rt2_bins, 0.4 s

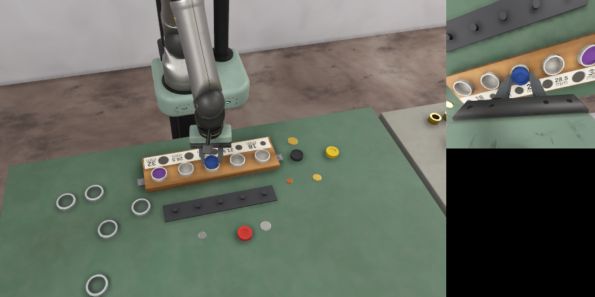R 398 19 57, 0 0 -100, -18 -98 0, 38. Base. Camera 1066 -98 919, -62 14 -77, 22 98 0

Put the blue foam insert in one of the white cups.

0 128 128 120 128 128 128 172 128 128 128
